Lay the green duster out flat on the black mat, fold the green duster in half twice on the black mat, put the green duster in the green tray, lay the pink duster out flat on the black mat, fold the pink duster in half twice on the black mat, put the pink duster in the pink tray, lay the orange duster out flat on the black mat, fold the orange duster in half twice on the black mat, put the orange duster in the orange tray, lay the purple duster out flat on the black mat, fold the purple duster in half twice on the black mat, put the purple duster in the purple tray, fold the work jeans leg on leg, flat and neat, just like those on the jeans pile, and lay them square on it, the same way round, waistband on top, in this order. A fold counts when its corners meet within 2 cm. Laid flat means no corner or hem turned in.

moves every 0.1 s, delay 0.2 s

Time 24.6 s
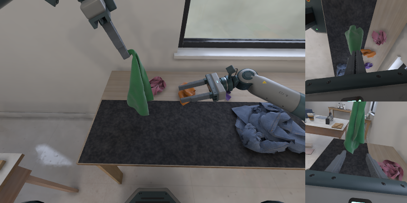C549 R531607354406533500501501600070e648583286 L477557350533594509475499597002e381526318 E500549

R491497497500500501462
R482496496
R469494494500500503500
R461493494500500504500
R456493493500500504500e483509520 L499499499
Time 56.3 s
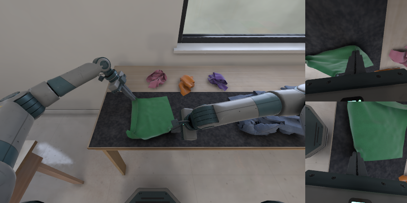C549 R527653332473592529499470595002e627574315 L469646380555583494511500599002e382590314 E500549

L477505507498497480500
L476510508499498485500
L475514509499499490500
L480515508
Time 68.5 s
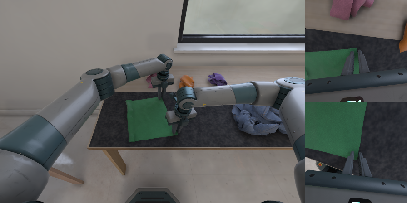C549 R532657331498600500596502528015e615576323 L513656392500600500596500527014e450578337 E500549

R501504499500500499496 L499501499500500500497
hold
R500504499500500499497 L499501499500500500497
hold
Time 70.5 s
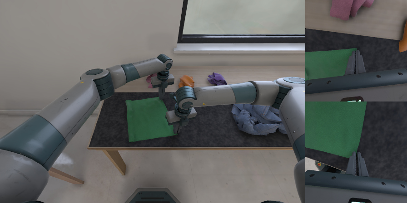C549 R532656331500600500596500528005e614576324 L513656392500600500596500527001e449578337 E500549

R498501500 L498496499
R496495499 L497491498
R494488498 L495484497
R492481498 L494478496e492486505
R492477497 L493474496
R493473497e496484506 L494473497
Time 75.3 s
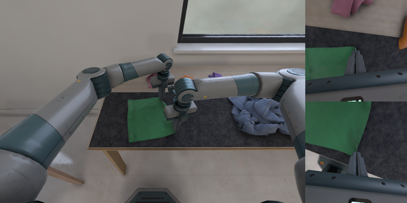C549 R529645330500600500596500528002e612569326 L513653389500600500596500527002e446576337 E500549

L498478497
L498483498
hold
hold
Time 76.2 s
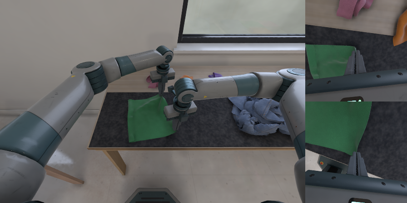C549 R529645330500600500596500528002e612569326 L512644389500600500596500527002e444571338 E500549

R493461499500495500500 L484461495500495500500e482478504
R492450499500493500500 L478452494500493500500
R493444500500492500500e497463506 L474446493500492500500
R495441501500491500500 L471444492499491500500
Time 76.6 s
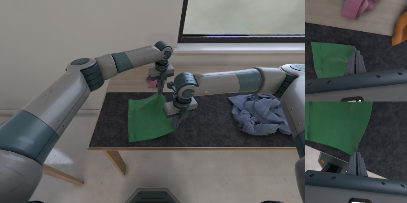C549 R528635330499600501595500532002e611563327 L509635388500600500595500532002e439566339 E500549

R496440502499488500500 L469445492499488500500
R498441503499484500500 L467447493499485500500
R500441508499480500500 L465449493500482500500
R501442513500479500500 L462450493500481500500
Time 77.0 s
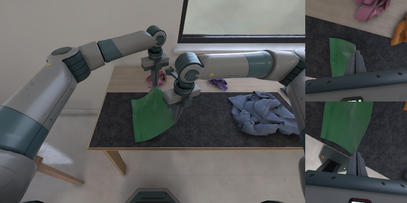C549 R527618331499600500590501543002e610551328 L500618386500600500590500543002e428557339 E500549

R502444519500478500500 L461449491499480500500
R502447523500477499500 L461448491499480500500
R502451526500476499500 L464449492499479500500e474467493
R503455529500476499500e494478500 L468451494500477501500e477460492
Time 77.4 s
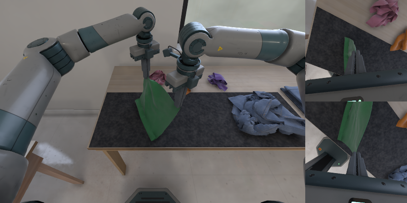C549 R527600337499600500578501563002e610542328 L488602384501600500579500561002e418550337 E500549

R505460532501477500500 L470455494500476501500
R506463535501477500500e495476498 L472458494500476500500e481462490
R506467537501477500500e493475498 L474463494500476500500e482464489
R504469540501477500500 L476466495499476500500
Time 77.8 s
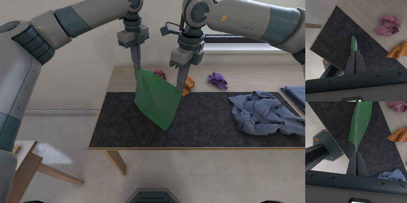C549 R528586347499600499559501581002e609534328 L478588382500600500561500579002e410538334 E500549

R502472541500477500500e487480502 L479470496500475500500
R502475542501476500500e485478502 L482475497500475500500
R501478543501476500500 L484479498500475500500
R500481544501476500500 L487481498500476500500
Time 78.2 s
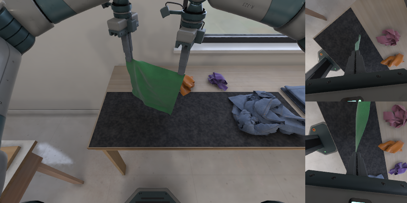C549 R529577360499600499537502593002e605527328 L471578381500600500538500592002e405529331 E500549

R500484546501477500500 L489483499500476500500
R499487547501478500500e472491509 L491485499500477500500
R499490541501481500500e475486506 L494489499500480500500
R500492532501485500500 L496492499500485501500
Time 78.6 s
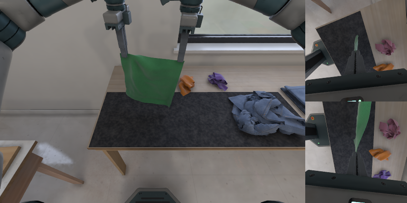C549 R529572375499600498512502599002e599524330 L467573381500600500513500599002e403526329 E500549

R500495519 L498495498500490501500
L499497498500495500500
hold
R500499500501499500500 L500499499
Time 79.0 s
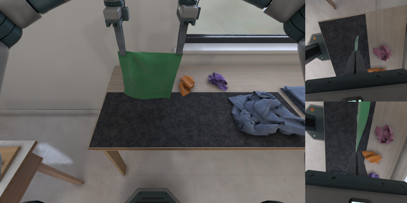C549 R528571383499600499500501600002e594521330 L466571381500600500499500600002e403525329 E500549

hold
hold
hold
hold
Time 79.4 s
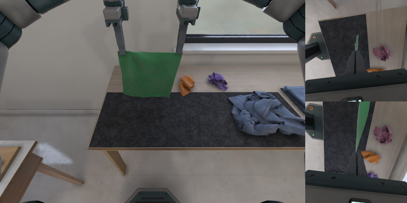C549 R528571383499600499499501600002e594521330 L466571381500600500499500600002e402525329 E500549

hold
R501499498 L501499499
hold
hold
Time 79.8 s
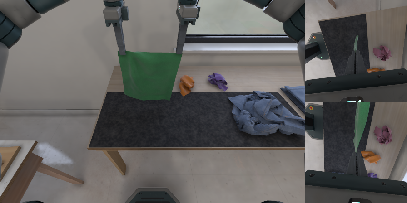C549 R528571383499600499499501600002e594521330 L466571381500600500499500600002e402525329 E500549

L501499498
hold
hold
hold
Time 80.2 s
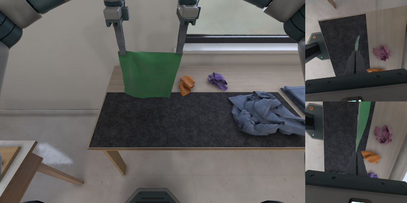C549 R529571383499600499499501600002e594521330 L467571381500600500499500600002e402525329 E500549

hold
L500499499
hold
hold
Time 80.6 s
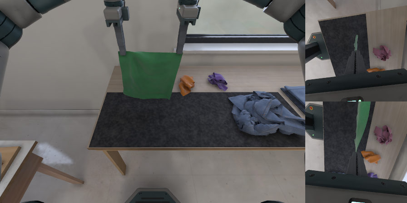C549 R529571383499600499499501600002e594521330 L467571381500600500499500600002e403525329 E500549

hold
R499501489 L500500489
R499503477 L499502478e490499495
R500504462 L500504463
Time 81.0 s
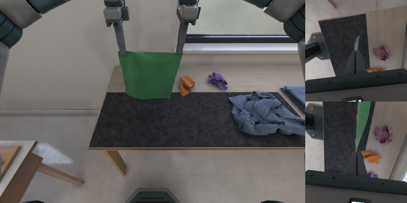C549 R528571383499600499499501600002e595521330 L467571380500600500499500600002e402525329 E500549

R501505451 L500505452
R502505446e524499490 L500505447
R502506445 L500506446
R501506446 L500507446
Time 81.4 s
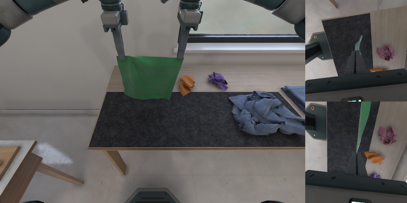C549 R529572370499600501499499600002e602520327 L467572368500600501499499600002e395524326 E500549

R501507446 L500508445
R501507446 L500507444
R501507445 L500506443
R502506444 L501505444e489497492
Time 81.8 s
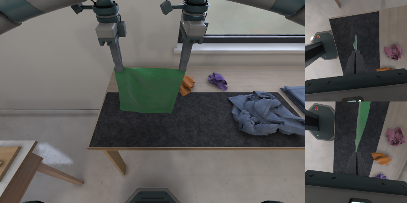C549 R529575353499600500499500600002e609520324 L467575352500600501499499600002e389525323 E500549

R502506444e512496491 L501504445
R500506443 L500504445
R499506445 L499506446
R499505454 L499505453
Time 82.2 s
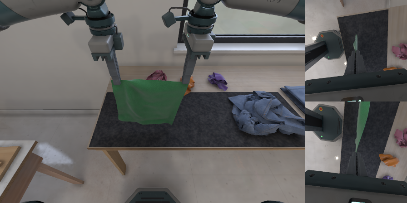C549 R530577336499600501499499600002e613519321 L467577335500600501499499600002e385523320 E500549

R500503465 L500503464
R500501479 L500501478
hold
hold
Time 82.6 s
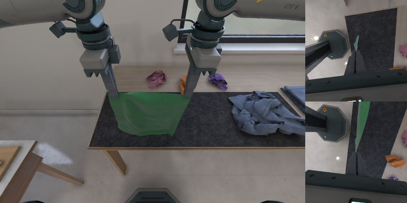C549 R530578324499600500499500600002e614518321 L467578322500600501499499600002e384522319 E500549

R500499498
L500499498
hold
hold
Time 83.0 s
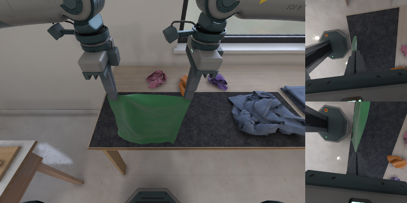C549 R530578323499600499499501600002e614518320 L467579322500600500499500600002e384522319 E500549

hold
R500501499 L500500499
R500507499 L500508498
R500517499 L500517497
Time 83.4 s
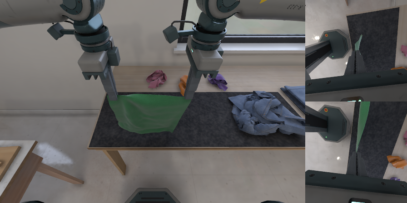C549 R530578323499600499499501600002e614518320 L467578321500600500499500600002e384522319 E500549

R500528500 L500528497
R501537502499500500500e501522507 L500536499499500500500
R501539509498500500500 L501538507498500500500
R501536518497500500500 L501536516497500500500
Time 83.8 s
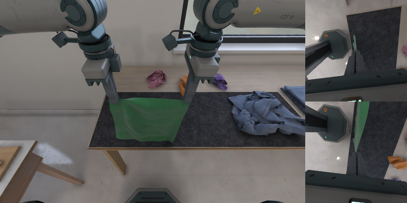C549 R530586324499600499499501600002e614522322 L467586321500600500499500600002e383527320 E500549

R502531527497500500500 L501531526497500500500
R502527533497500500500 L500527533497500500500
R502524537498500500500 L499523537497500500500
R501523539498500500500 L499521539e505516505
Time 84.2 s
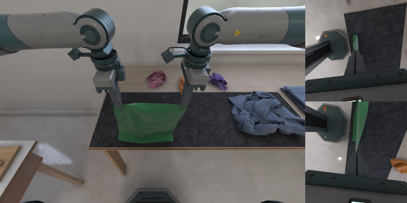C549 R530597331499600495499505600002e614530324 L467597328500600496499504600002e384536322 E500549

R500523539498500500500 L498521540498499500500
R498523538498500500500e488517509 L497521539498499500500
R498524537498500500500 L497523538498500500500
R498526535498500500500 L497525536498500500500
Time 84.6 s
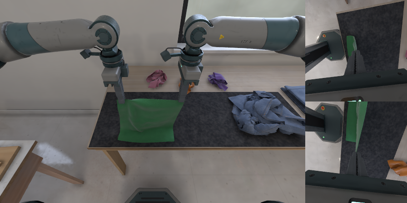C549 R530604343499600492499508600002e612536326 L467603341500600492499508600002e385540324 E500549

R499528534497500500500 L499528535498500500500
R499529533 L501529533498500500500
R500528533498499500500 L501530533498500500500
R501528533498499500500 L501530532498500500500
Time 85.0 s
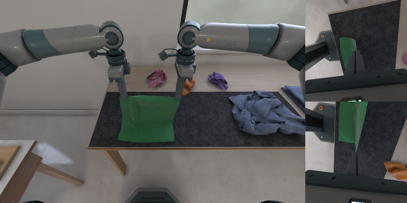C549 R529612355500599488499512599002e608541329 L466611352500599489499511599002e389546326 E500549

R501528532498500500500 L501530532498500500500e518516510
R501529532498500500500 L501530532498500500500
R500530531498500500500 L501530532498500500500
R500530530498500500500 L500531531498500500500
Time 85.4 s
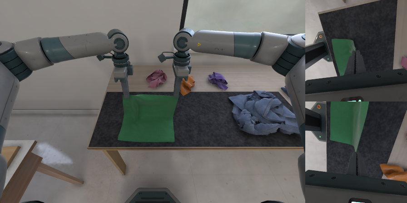C549 R529621365500599485499515599002e603548332 L466621363500599486499514599002e394551329 E500549

R499531530498500500500 L499532531498500500500
R499531530498500500500 L499533531498499500500
R500532530 L500534530
R500533530499500500500 L500534529499500500500
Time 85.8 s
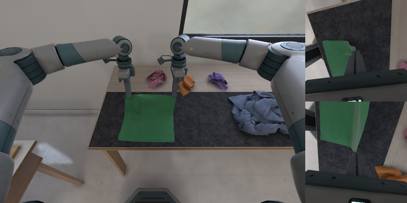C549 R529632375499598482499518598002e596554335 L466632373500598482499518598002e400557331 E500549

R500533530 L500533529499500500500
R500533531499500500500 L500532529
R499533531 L500532529499500500500
R499532529 L500531528e538517507
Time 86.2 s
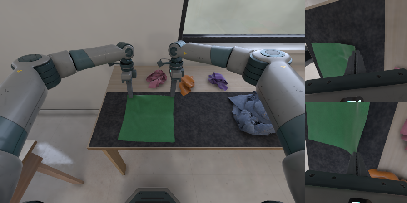C549 R529642385499598480499520598002e588561337 L466643382500598480499520598002e408564334 E500549

R499528523500500499500 L499526524
R500520517 L499519518
R500512509 L499511511
L500505505
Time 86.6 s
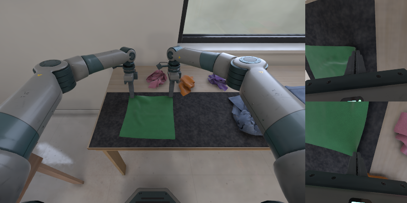C549 R528653393500598479499521598002e577567338 L466653390500598479499521598002e418569335 E500549

R501501500500500500500 L500501501500500500500
hold
hold
hold
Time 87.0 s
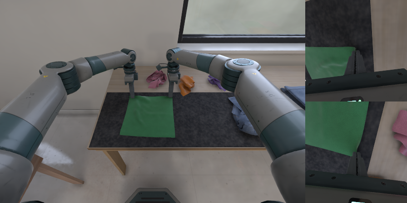C549 R529654395500598479499521598002e575568338 L466654392500598479499521598002e420570336 E500549

hold
R500499498500500500540 L500498499500500500540
R500499498500500500540 L500498499500500500540
R500499499500500500539 L500499499500500500533
hold
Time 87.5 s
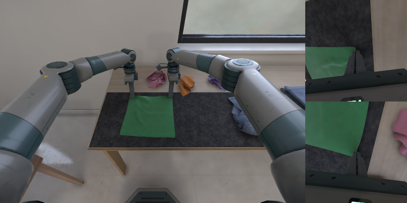C549 R528654395500598479499521598020e575568338 L466654392500598479499521598026e420570336 E500549

L500499498
hold
hold
hold
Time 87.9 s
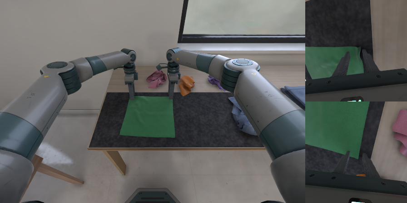C549 R528654395500598479499521598044e575568338 L466654392500598479499521598044e420570336 E500549

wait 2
R500491498504500500500 L499492498504500500500
R500482497508500500500 L499484498508500500500
R500470496512500500500 L497472497512500500500
R499463495515500500500 L497464496515500500500
R499466495514500501500 L498465495514500500500
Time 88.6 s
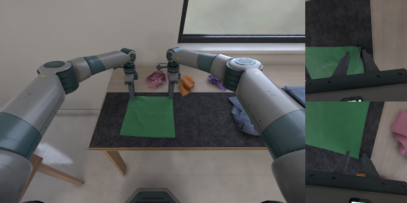C549 R528652394500599483499517599044e581565337 L466652392500599484499516599044e414568334 E500549

R499473496511500501500 L500472496511500500500e479481496
R500483497 L501483497
R500491499503500500500 L500491499503500500500
L500496499
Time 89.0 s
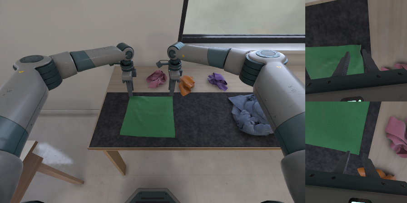C549 R528641394500600498499502600044e590558337 L465642391500600498499502600044e405561333 E500549

hold
hold
hold
hold
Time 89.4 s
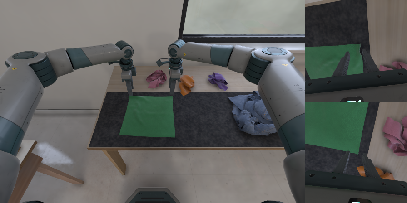C549 R528640394500600500499500600044e591557336 L465640391500600500499500600044e404560333 E500549

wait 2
R501506499 L500505500
R502514499 L500513501
R504523498 L500522502
R504530498500501500500 L500529503500501500500
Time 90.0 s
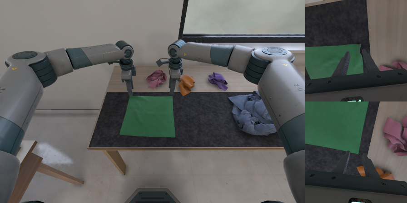C549 R528641394500600499499501600044e591558336 L465640391500600500499500600044e405561333 E500549

R504534498 L500533502
R503534499 L499534500
R502529498 L498529498
R501521498 L498521498
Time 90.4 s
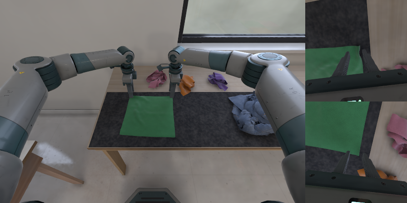C549 R529650393500600499500501600044e590564336 L465650392500600499500501600044e407567333 E500549

R500512498
L500505498
R500503499
R500503499
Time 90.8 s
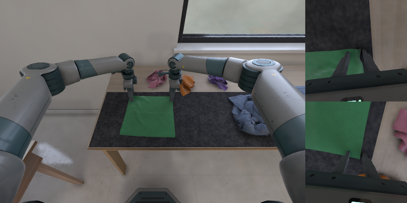C549 R530656394500600499500501600044e589567336 L465656392500600500500500600044e407570333 E500549

hold
hold
R500503499501500500493 L500503498500500500493
hold
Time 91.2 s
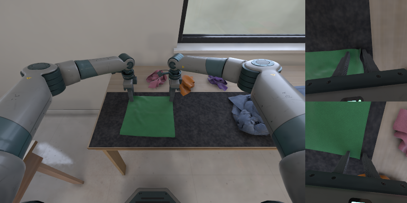C549 R530656394500600499500501600044e589567336 L465656393500600500500500600044e407570333 E500549

R500503500501500500493 L500503500501500500493
hold
R500503500500500500493 L500503500501500500493
hold
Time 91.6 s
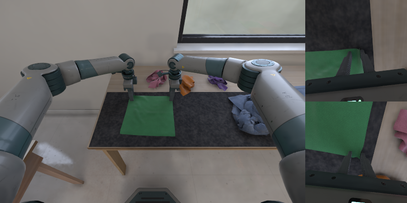C549 R530656394500600499500501600030e589567336 L465656393500600499500501600030e407570333 E500549

R500503501501500500493 L499503500501500500493
hold
R501503501501501500493 L499503500500500500493
hold
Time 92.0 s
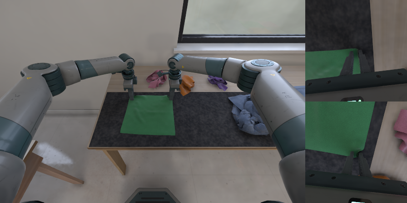C549 R529656394500600499500501600017e589567336 L465656392500600500500500600017e407570333 E500549

R501503501501501500496 L499503499500500500496
R501503501501500500500
R501503500501500500497 L499504499500500500497
hold
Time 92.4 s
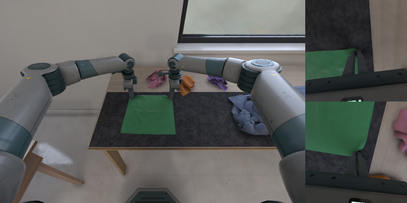C549 R529656394500600499500501600005e589567336 L465656393500600500500500600009e407570333 E500549

L499503499500500500497
hold
hold
hold
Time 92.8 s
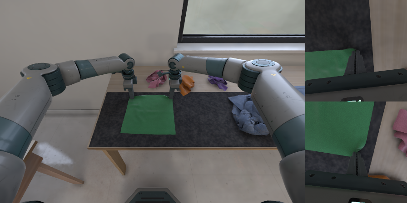C549 R529656394499600500500500600002e590567336 L465656393500600500500500600002e407570333 E500549

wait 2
R501496497e501495500 L499496496
R500488494501500500500 L499488493501500500500
R500478489502500500500 L499477489502500500500e488485498
R500469484503500500500 L500468485503500500500
R500465479503500500500 L500464481503500500500
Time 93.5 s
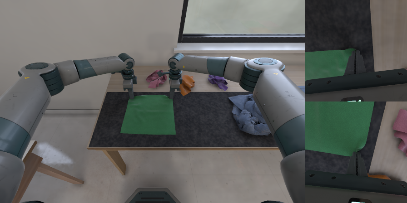C549 R530654392499600501500499600002e592564335 L465653390500600501500499600002e405568331 E500549

R500465476503500500500 L500465478503500500500
R498466475503500500500 L498467477503500500500
R497467475503501500500 L497469474503500500500
R497468472503501500500 L497471471503500500500
